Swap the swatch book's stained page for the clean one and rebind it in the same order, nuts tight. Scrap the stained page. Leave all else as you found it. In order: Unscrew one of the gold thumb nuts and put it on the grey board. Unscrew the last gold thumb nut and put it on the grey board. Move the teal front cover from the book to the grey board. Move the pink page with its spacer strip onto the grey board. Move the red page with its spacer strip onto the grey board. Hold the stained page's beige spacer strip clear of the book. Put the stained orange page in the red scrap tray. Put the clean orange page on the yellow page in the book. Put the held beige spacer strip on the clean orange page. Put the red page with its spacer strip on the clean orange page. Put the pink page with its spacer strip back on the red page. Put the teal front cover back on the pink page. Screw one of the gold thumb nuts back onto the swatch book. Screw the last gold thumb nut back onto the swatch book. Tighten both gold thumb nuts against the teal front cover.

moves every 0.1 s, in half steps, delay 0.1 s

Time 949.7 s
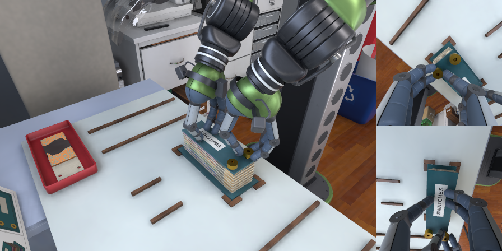C537 R510585365500600500569500572020t500481645i512518646m488519646e534495456 L529584348501600499403501525011t500515646i512485646m488486646e604501401

Ri500501501 L503498503501582499500
L503498503501582499500
L503500503500580500500
Rt500500501 L501500501500580500500
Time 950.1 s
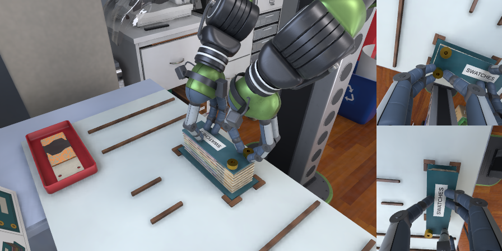C537 R510585365500600500569500572020t500481645i512518646m488518646e534495456 L529584348501600499427501569011t500515646i512485646m488487646e599501396

L501498501500580500500
L501498501501580499500
L501498501501580499500
L501498501501564499500
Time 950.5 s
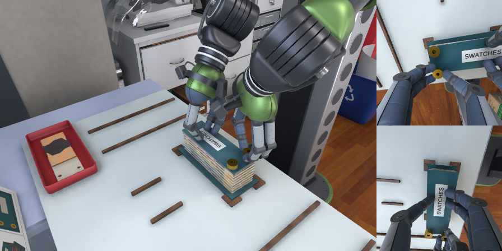C537 R510585365500600500569501572020t500481646i512518647m488518646e534495456 L530584348500600498469502595011t500515646i512485646m488487646e593500390

Rt500499500 L501498501501538499500
hold
L500498503500504500500
hold
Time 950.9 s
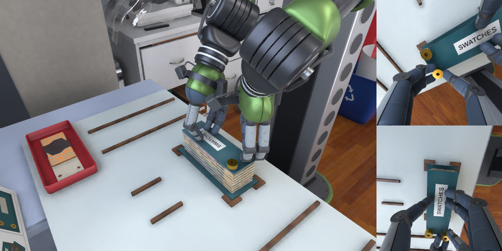C537 R510585365500600500569500572020t500481646i512518647m488518646e534495456 L530584348500600499498501600011t500514646i512485646m488487646e589499387

Ri500500501
Rt500499500 Lt500498500i500501500m500501500
Lt500501500i500501500m500501500
Lt500502500i500499500m500499500
Lt500503500i500497500m500497500
Lt500504500i500496500m500496500
Li500496500m500496500
Ri500501500 Lt500503500i500499500
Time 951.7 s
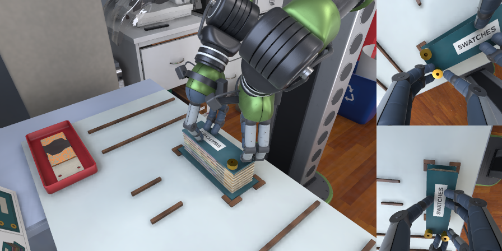C537 R510585365500600500569500572020t500481646i512518647m488518646e534495456 L530584348500600499498501600017t500517646i512482647m488484647e590499387

hold
L500500500500480500500
Ri500501501 L500500500500442500500
L500500500500410500500
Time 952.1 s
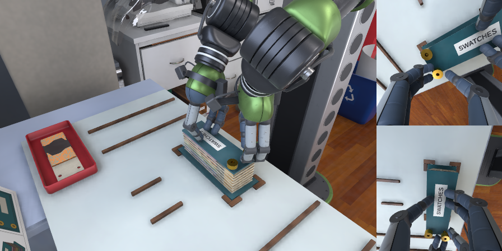C537 R510585365500600500569500572020t500481645i512518646m488518646e534495456 L530584348500600499491501600022t500520646i512481647m488481647e590499387

Rm500501500 L499498501500392500500
L499498501500388500500
L499498501499386501500
Ri500502501 L499498501499386501500
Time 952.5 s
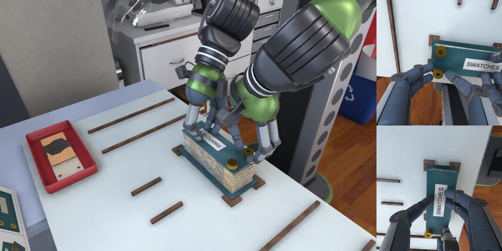C537 R510585365500600500569500572020t500481645i512518646m488518646e534495456 L529584348502600500433501574022t500520646i512481647m488481647e596501393

L499500501499388501500
L500500500499388501500
L500500500497388500500
L499498499499408501500
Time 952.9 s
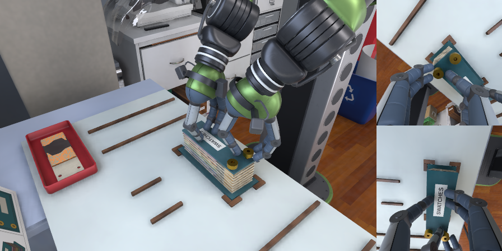C537 R510585365500600500569500572020t500481645i512518646m488518646e534495456 L529584348502600501401502513022t500520646i512481647m488481647e604501401

L497498500497446503500
hold
hold
hold
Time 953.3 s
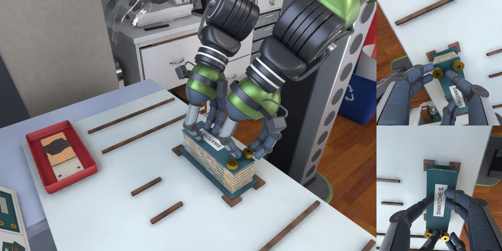C537 R510585365500600500569500572020t500481645i512518646m488518646e534495456 L529584347501600501402501481022t500520646i512481647m488481647e608501404

hold
Lt500494500i500505500m500506500
L501498501
Lt500494500i500505500m500506500
Lt500498499i500501499m500501499
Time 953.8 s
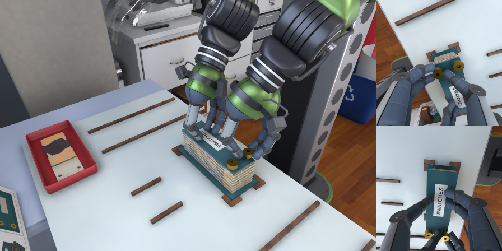C537 R510585365500600500569500572020t500481645i512518646m488518646e534495456 L529584347501600500402501481014t500516646i512484647m488485647e608501404

Lt500498498i500501499m500501499
Ri500503501 Lt500495498i500503499m500504499
Lm500504499
Lt500496499
Rm500499500 L501498501500514500500
L501498501500540500500i500503499
L500498503500564500500
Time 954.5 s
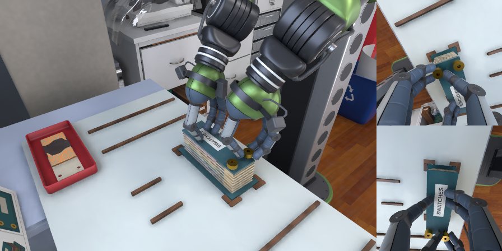C537 R510585365500600500569500572020t500481645i512518646m488518646e534495456 L529584347501600500401501486012t500515646i512485647m488486647e608501404

L501498504500576500500
L501498504500580500500
L501498504500580500500
L501498504500582500500
